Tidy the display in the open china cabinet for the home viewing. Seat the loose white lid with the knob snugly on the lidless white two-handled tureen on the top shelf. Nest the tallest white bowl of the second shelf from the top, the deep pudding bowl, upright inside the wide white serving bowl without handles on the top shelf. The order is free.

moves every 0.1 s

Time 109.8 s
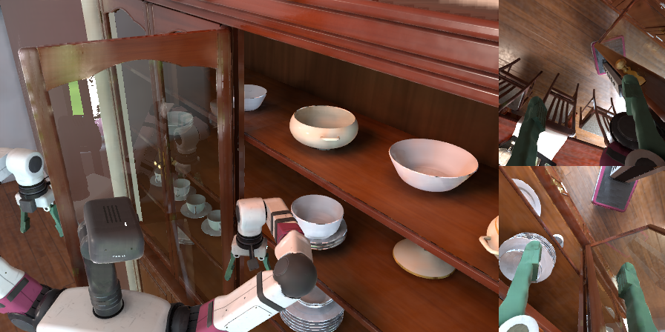C529 R504711469500600500401500517100e526656414 L362690493500600500599500484100e333648442

R500500500500500500460
R501500501499501502460
R502500503498504504460
R504499505497507507460
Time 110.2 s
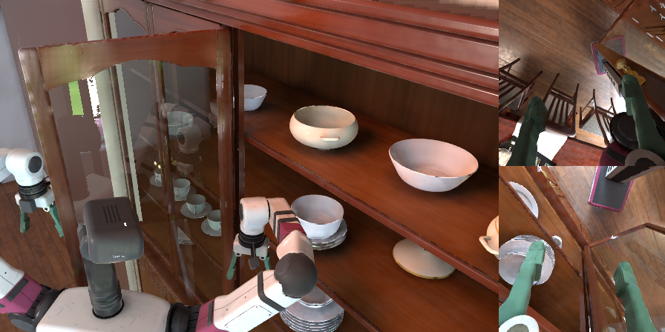C529 R504711470496600498402496521088e527656414 L362690492500600500599500484100e333648442

R506499507496509510460
R508499508496510511461
R508499509495511512500
R508498508495511513500
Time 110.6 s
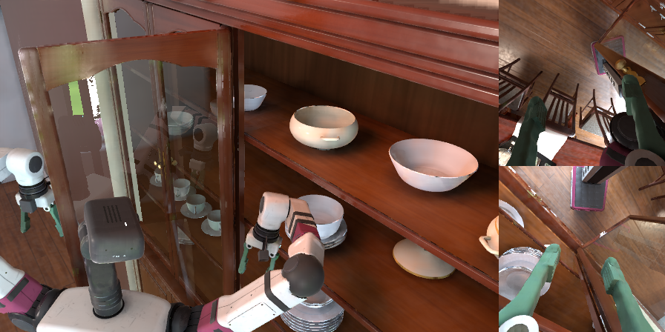C529 R508711473477597493409481537052e531660418 L362690493500600500599500484100e333648442

R508498507496511512500
R509497507496511512500
R510496507496511512500
R510494506496511512500
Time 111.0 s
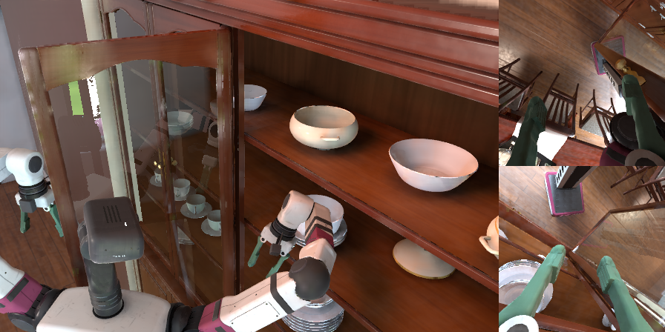C529 R512709476457590493422467553045e535665420 L362690493500600500599500484100e333648442

R510493506497512512500
R511491506497512512500
R512490505497512512500
R512488505497512512500
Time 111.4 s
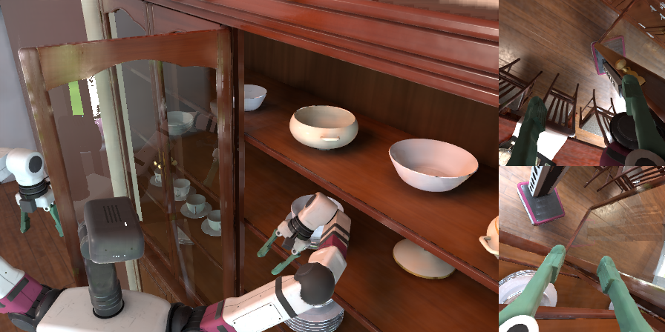C529 R517705479440580498441457568045e538669421 L362690493500600500599500484100e333648442

R512486505497512512500
R513485505497512512500
R513485505498512512500
R513485504498512512500
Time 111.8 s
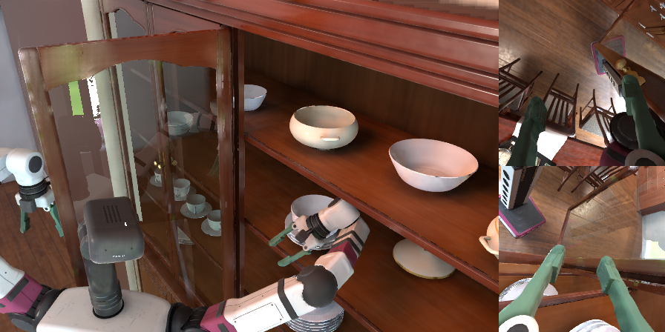C529 R523698481426567508463450579045e539672422 L362690493500600500599500484100e333648442

R514484504498512512500
R515484504498513512500
R515484503498513512500
R516484503498512512500
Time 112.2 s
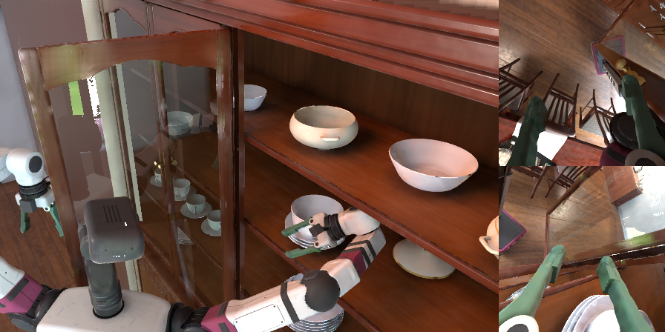C529 R530691483418553522489448585045e541675422 L362690493500600500599500484100e333648442

R516485504498512512500
R516486505497513512500
R517486505497513512500
R517487504498513511500
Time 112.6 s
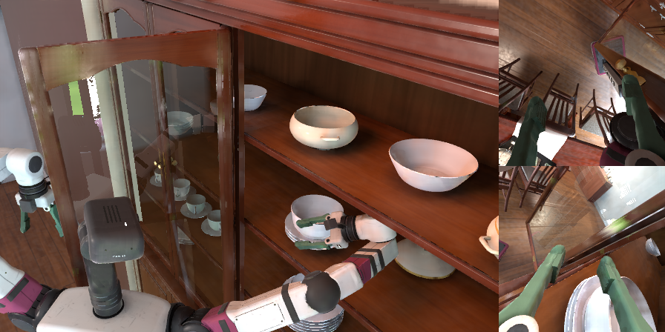C529 R538684484415539536515452587045e542676423 L362690493500600500599500484100e333648442

R517488505498513511500
R519489505498513512500
R519492506497513512500
R519493507497513512500
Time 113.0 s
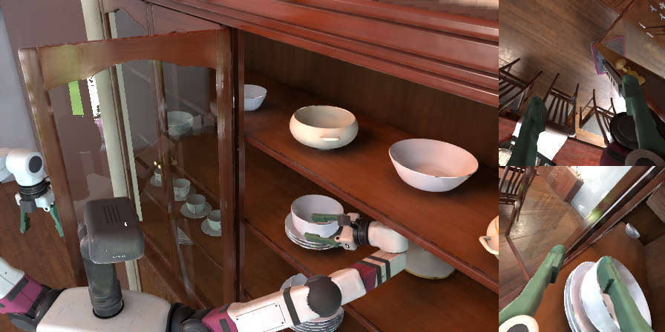C529 R546680487418526552540461583045e543678422 L362690492500600500599500484100e333648442

R520494508497513511500
R520495508496513511500
R521496509496513511500
R521497509496513511500
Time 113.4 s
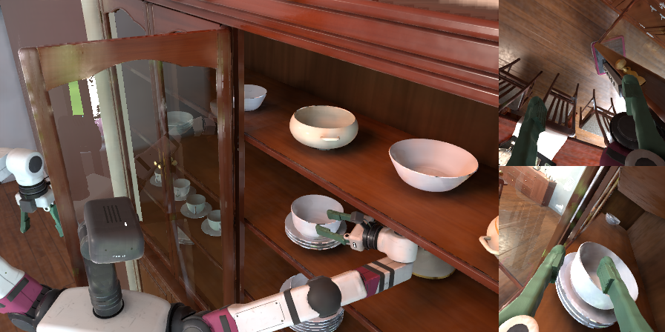C529 R555678490426516566561474575045e543680423 L362690493500600500599500484100e333648442

R521497510496513511500
R522497511496513511500
R522499512495513511500
R521500514495514510500
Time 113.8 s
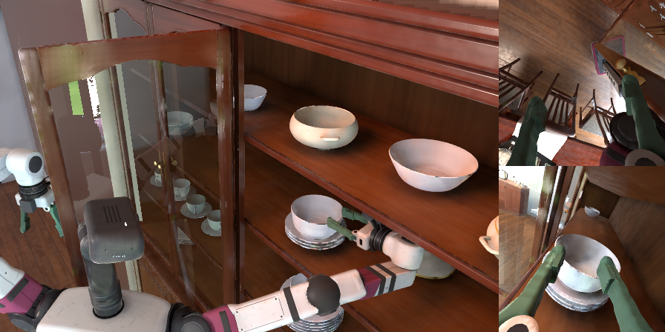C529 R564677495439510578578491562045e543680425 L362690493500600500599500484100e333648442

R520500516494514509500
R520500518493514509500
R518502522491514508500
R514504527489513505500
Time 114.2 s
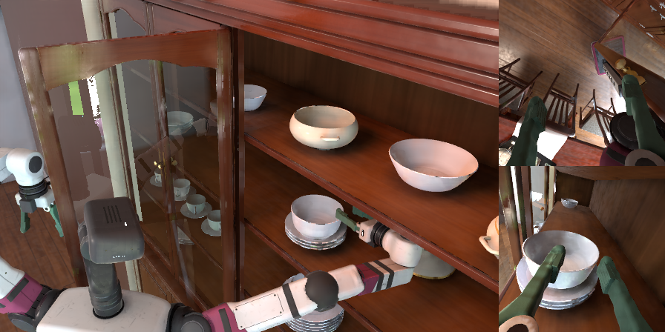C529 R572678504454513588589508545045e543679427 L362690492500600501599500484100e333648442

R509506531488511503500
R504507530489509501500
R500507525491507499500
R499505516494504499500
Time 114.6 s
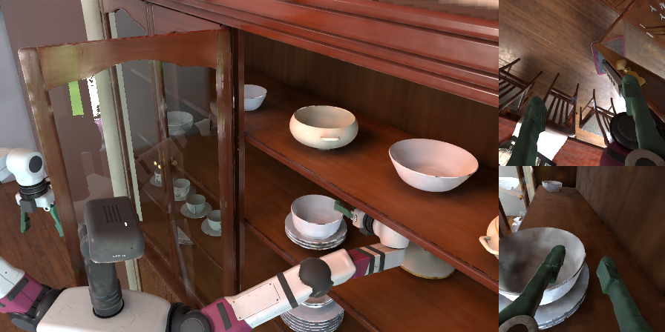C529 R574681516465526590593515532045e540677434 L362690493500600500599500484100e333648442

R499502506
R501501500499501500500
hold
R500500499500500500490
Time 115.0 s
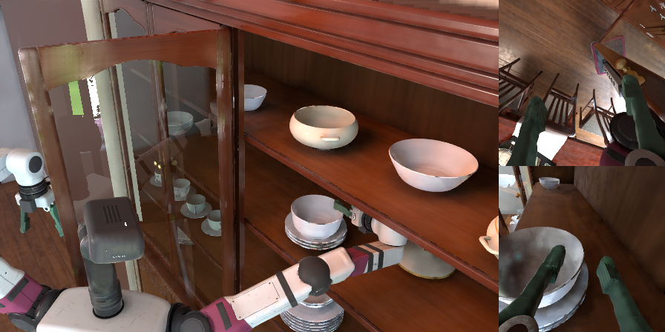C529 R574681516466527590594516531045e540677436 L362690492500600500599500484100e333648442

R499503502499500499500
R498508505497500499488
R496513509495500498500
R494516513494500498460
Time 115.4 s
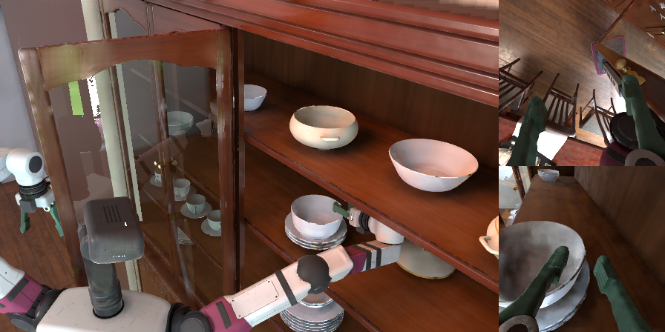C529 R573685519466533588594516530032e539677437 L362690493500600500599500484100e333648442

R494515514494500498464
R495513512495500498500
R497509508497500499500
hold
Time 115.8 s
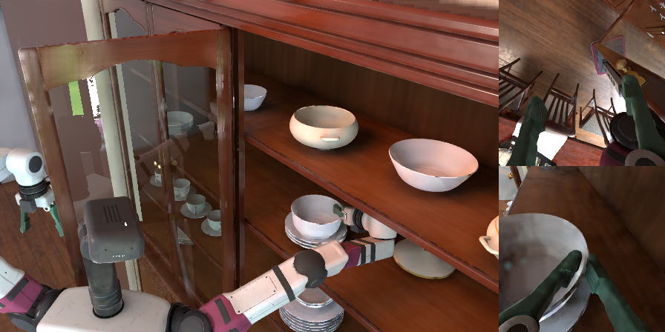C529 R571690523467538586594516530003e538677441 L362690493500600500599500484100e333648442

hold
hold
hold
R500493497502500500500
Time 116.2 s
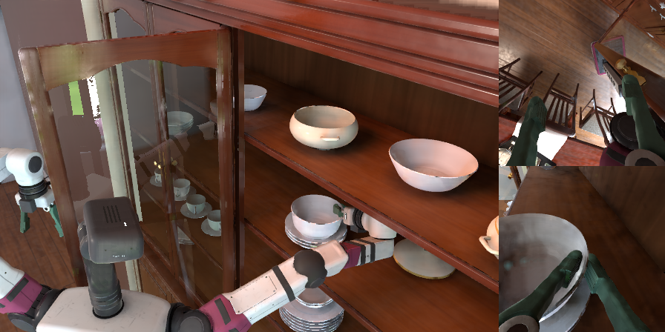C529 R571690523467538586594516529002e538677441 L362690493500600500599500484100e333648442

R500485494504499501500
R499480490506498503500
R496481486507496504500
R494482482508494504500
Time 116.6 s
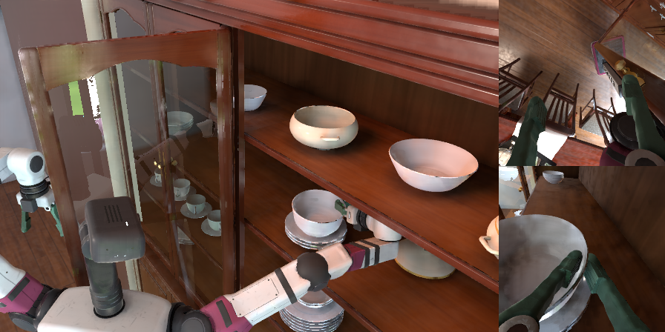C529 R570683519462529588592515535002e539676438 L362690493500600500599500484100e333648442

R492484480509493505500
R488487480509492507500
R483489481508490508500
R475491483507488509500
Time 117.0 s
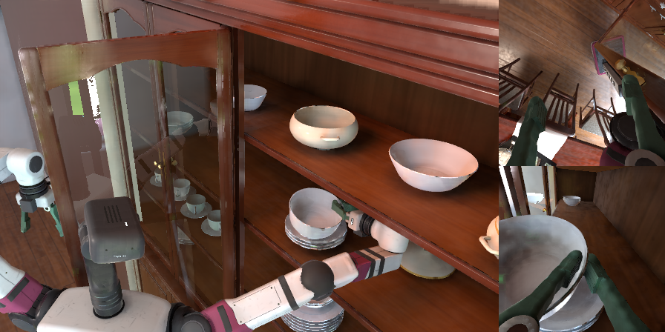C529 R565678510448514584585518549002e540676432 L362690493500600500599500484100e333648442

R467492486505486510500
R457494490503485508500
R450497494501485505500
R446499498499485502500
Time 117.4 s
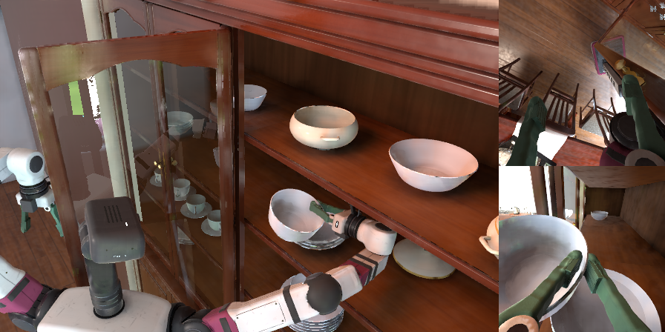C529 R546676507430505572571523567002e542677423 L362690493500600500599500484100e333648442

R446502500497487499500
R447504502497489497500
R448505502498490497500
R448504500499491497500
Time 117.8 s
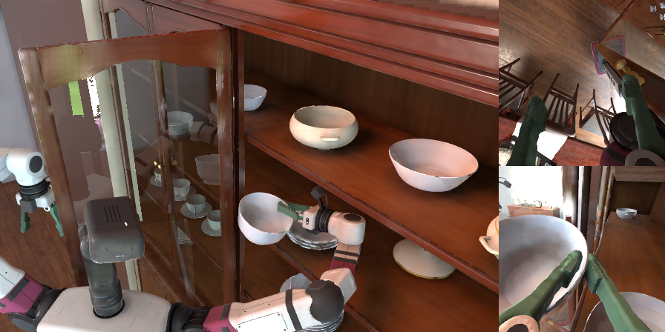C529 R523678509420510560560521577002e543680419 L362690493500600500599500484100e333648442

R448501498500492498500
R448495496500494499500
R449491495501495500500
R451486493503496502500
